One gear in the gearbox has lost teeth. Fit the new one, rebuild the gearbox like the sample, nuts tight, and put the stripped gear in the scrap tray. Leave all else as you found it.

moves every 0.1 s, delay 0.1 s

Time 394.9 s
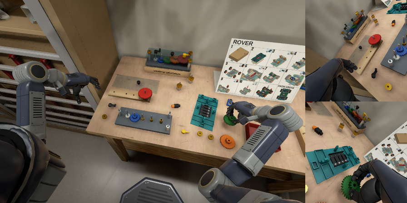C555 R590649332500600500485500599018t516531624i524564625m506564625r490543556l478542551e547628258 L425630352500600500439500421090t515506624i524401625m507401625r490460566l479461559e409619268 E512555

R467484501500501500500
R461487501
R458488502
R456489502
R456492502500501501500
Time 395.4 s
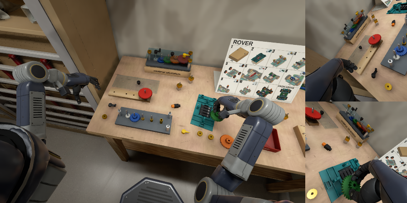C555 R569641334501600500486500599018t516531624i524564625m506564625r490543556l478542551e544630251 L425630352500600500439500421090t515506624i524401625m507401625r490460566l479461559e409619268 E512555

R456495501
R454498501500501500500
R452500502500502500500
R451499502
R451499502500501501500
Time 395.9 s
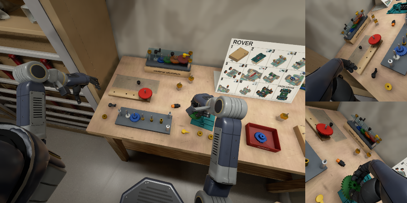C555 R542640335501600500489500599018t516531624i524564625m506564625r490543556l478542551e543631245 L425630352500600500439500421090t515506624i524401625m507401625r490460566l479461559e409619268 E512555

R452499503500502501500e488498502
R453498503
R453499502500501500500
R454500502501502500500
R453501501
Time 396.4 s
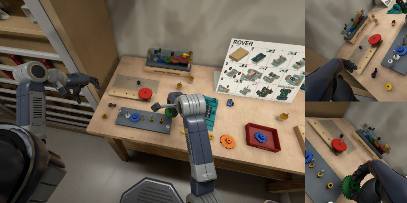C555 R515640337500600500492500600018t516531623i524564625m506564625r490543556l478542551e536629247 L425630352500600500439500421090t515506624i524401625m507401625r490460566l479461559e409619268 E512555

R452501500500501500500
R456500500
R462501500500501500500
R469502500
R475503500
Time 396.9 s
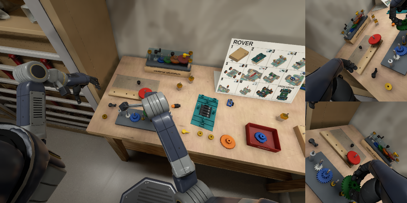C555 R492641338501600500494500600018t516532623i524564625m506564625r490543556l478542551e528626251 L425630352500600500439500421090t515506624i524401625m507401625r490460566l479461559e409619268 E512555

R481504500
R487505500
R494506499
R499506499
R501505499
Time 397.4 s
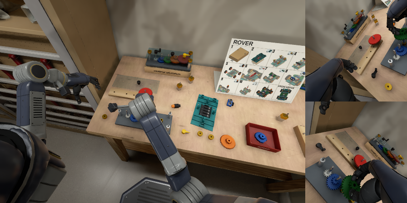C555 R486644338501600500494500600018t516532623i524564625m506564625r490543556l478542551e526625251 L425630352500600500439500421090t515506624i524401625m507401625r490460566l479461559e409619268 E512555

R502504499
hold
R501500499
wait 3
R501500500
R501501500
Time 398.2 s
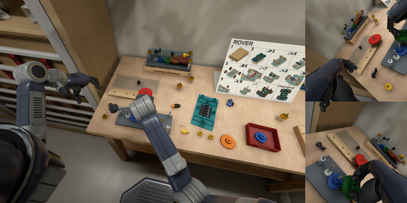C555 R486646338500600500494500600018t516532623i524564625m506564625r490543556l478542551e527625251 L425630352500600500439500421090t515506624i524401625m507401625r490460566l479461559e409619268 E512555

R502501500
R502502499
R501503499
R500504499
R501504499
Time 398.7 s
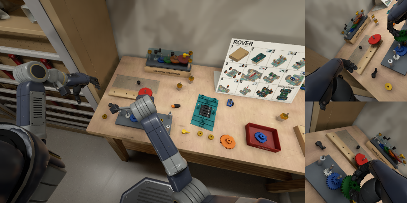C555 R486647339500600500494500600018t516532623i524564625m506564625r490543556l478542551e527626251 L425630352500600500439500421090t515506624i524401625m507401625r490460566l479461559e409619268 E512555

R501506499
R501508499
R501511498i498491497
R501514498
R502517498i499493498
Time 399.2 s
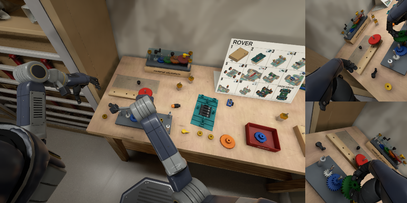C555 R485647340500600502494498600017t515532623i524564625m506564624r490543556l478542551e527626252 L425630353500600500439500421090t515506624i524401625m507401625r490460566l479461559e409619269 E512555

R503520497
R504523497
R504526497
R504527498e503504493
R504528498
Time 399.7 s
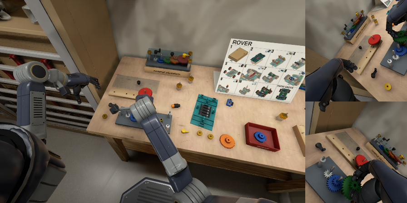C555 R485648341499600503494497600017t515531623i524563624m506563623r490543556l478542551e527626252 L425630353500600500439500421090t515506624i524401625m507401625r490460566l479461559e409619269 E512555

hold
hold
R504527497
R504524497
R504521497
R504516497
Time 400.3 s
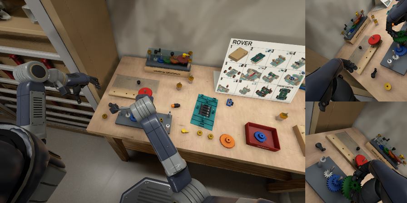C555 R485647341499600503494497600017t515531623i524563624m506563623r490543556l478542551e526626252 L425630353500600500439500421090t515506624i524401625m507401625r490460566l479461559e409619269 E512555

R504512497
R504507498
R504503498
R503499497
R502497497
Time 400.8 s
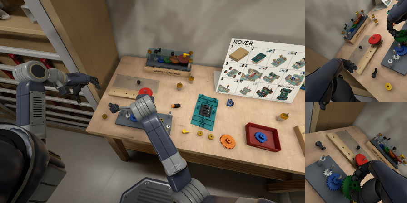C555 R486647339500600500494500600018t515532623i524564625m506564624r490543556l478542551e527625251 L425630353500600500439500421090t515506624i524401625m507401625r490460566l479461559e409619268 E512555

R501496498
hold
R501498499
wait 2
R500500498
hold
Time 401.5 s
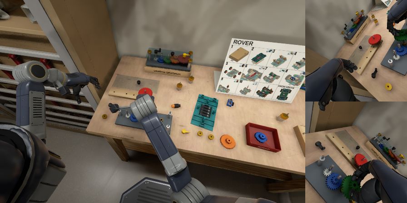C555 R486646339500600500494500600018t515532623i524564625m506564624r490543556l478542551e526625251 L425630352500600500439500421090t515506624i524401625m507401625r490460566l479461559e409619268 E512555

R500500498
R500501498
R500502498
R501502498
R501502499
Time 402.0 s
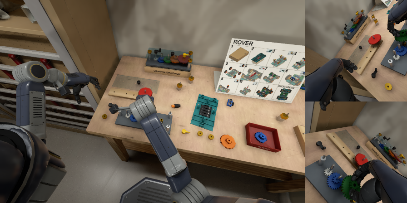C555 R486647338500600500494500600018t515532623i524564625m506564624r490543556l478542551e527626250 L425630352500600500439500421090t515506624i524401625m507401625r490460566l479461559e409619268 E512555

R501502499
R501502499
hold
R500500499
R500500499
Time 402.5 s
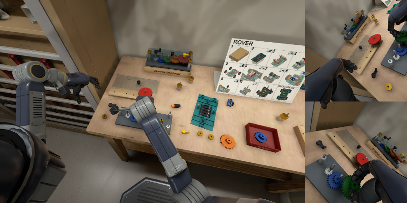C555 R486648338500600500494500600018t515532623i524564625m506564624r490543556l478542551e527626250 L425630352500600500439500421090t515506624i524401625m507401625r490460566l479461559e409619268 E512555

hold
hold
R501500499
R501501499
R501503499
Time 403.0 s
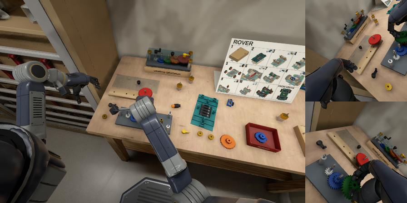C555 R486648338500600500494500600018t515532623i524564625m506564624r490543556l478542551e527626250 L425630352500600500439500421090t515506624i524401625m507401625r490460566l479461559e409619268 E512555

R501503499500501500500
R501503499
R500503499
R501503499
R501503499
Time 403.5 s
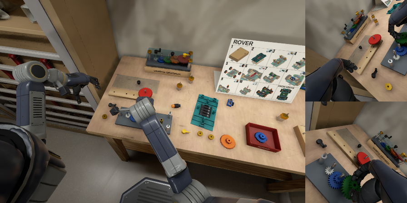C555 R486650338501600500495500600018t515532623i524564625m506564624r490543556l478542551e528626250 L425630352500600500439500421090t515506624i524401625m507401625r490460566l479461559e409619268 E512555

R501502499
R501502499
hold
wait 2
R501500499
R500501499
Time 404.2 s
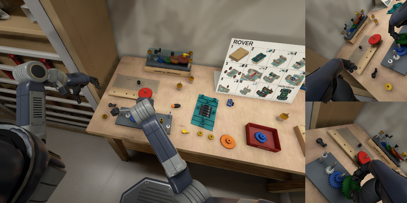C555 R486651338501600500495500600018t515532623i524564625m506564624r490543556l478542551e528626250 L425630352500600500439500421090t515506624i524401625m507401625r490460566l479461559e409619268 E512555

R500503499
R501504499
R501504498
R501504498
R501503498
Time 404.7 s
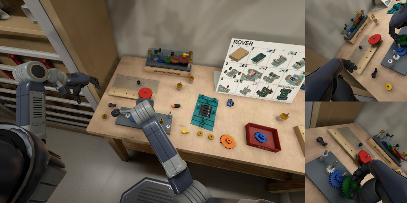C555 R486654338501600500495500600018t515532623i524564625m506564624r490543556l478542551e529627249 L425630352500600500439500421090t515506624i524401625m507401625r490460566l479461559e409619268 E512555

R501502499
Ri498492498m499491496
hold
hold
R500500499500501500500
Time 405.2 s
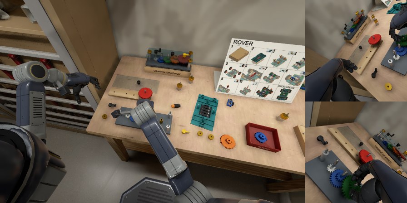C555 R486655338501600500495500600018t515532623i524564625m506564624r490543556l478542551e529627249 L425630352500600500439500421090t515506624i524401625m507401625r490460566l479461559e409619268 E512555

R500501499
R501502499500501500500
R501502499
R501502499
R501502499
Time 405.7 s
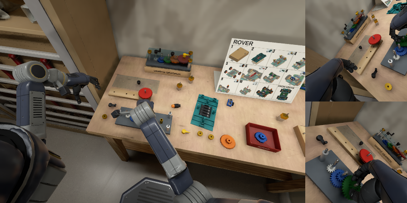C555 R486656338501600500496500600018t515531623i523564625m505564624r490543556l478542551e529627249 L425630352500600500439500421090t515506624i524401625m507401625r490460566l479461559e409619268 E512555

hold
hold
R500503499
R501505499
R501506498500500500500
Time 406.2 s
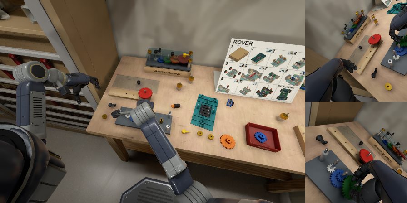C555 R486656339500600500496500600017t515531623i523564625m505564624r490543556l478542551e529627249 L425630353500600500439500421090t515506624i524401625m507401625r490460566l479461559e409619268 E512555

R500507498
R500507498
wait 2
R500505498
R500502498
R501499498
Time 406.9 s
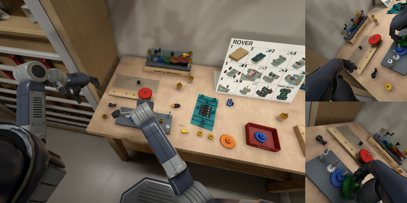C555 R486656339500600500496500600017t514531623i523564625m505564624r490543556l478542551e529627249 L425630353500600500439500421090t515506624i524401625m507401625r490460566l479461559e409619268 E512555

R501498498500499500500
R501498498500497500500
R501498498500497500500
R501499499
R501500500500499500500t500516495
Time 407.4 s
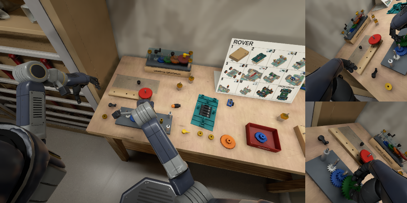C555 R486655338500600500493500600018t515531623i523564625m505564624r490543556l478542551e529627249 L425630352500600500439500421090t515506624i524401625m507401625r490460566l479461559e409619268 E512555

R501501499
R501502499
R500502499
hold
R500501499
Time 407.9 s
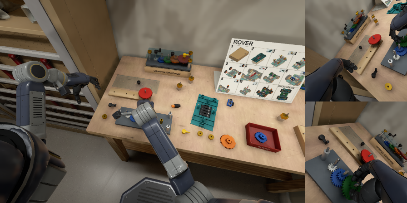C555 R486656338500600500493500600018t515531623i523564625m505564624r490543556l478542551e530627249 L425630352500600500439500421090t515506624i524401625m507401625r490460566l479461559e409619268 E512555

hold
hold
R501500499
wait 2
R501500499
R501501499
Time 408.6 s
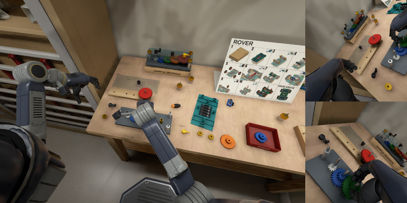C555 R486657339500600500492500600018t514531623i523564625m505564624r490543556l478542551e530627249 L425630352500600500439500421090t515506624i524401625m507401625r490460566l479461559e409619268 E512555

R501501499
R501501499
hold
hold
hold
Rt500508498i500496499m500496499
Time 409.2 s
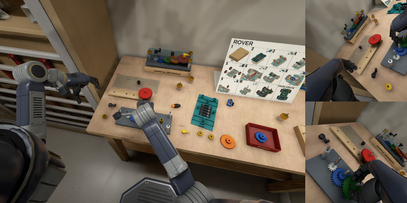C555 R486658339500600500492500600018t514531623i523564625m505564624r490543556l478542551e530627249 L425630352500600500439500421090t515506624i524401625m507401625r490460566l479461559e409619268 E512555

Rt500499500i500499500m500499500
Rt500499500i500502500m500501500
Rt500498500i500503500m500503500
Rt500497500i500504500m500504500
Rt500492500i500508500m500508500r500499502l500499501
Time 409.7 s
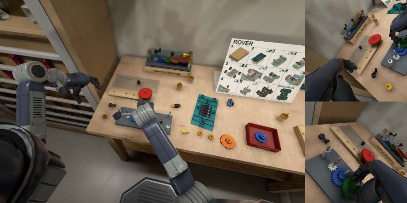C555 R486658339500600500493500600024t514528624i524567625m505567624r490543556l478542551e530627249 L425630352500600500439500421090t515506624i524401625m507401625r490460566l479461559e409619268 E512555

Rt501492500m500507500r500498506l501498505
Ri500505500r500498506l500499504
Rm501502500r500497504l501498504
Rm501501501r500500504l500499504
Rt500499501l500499504
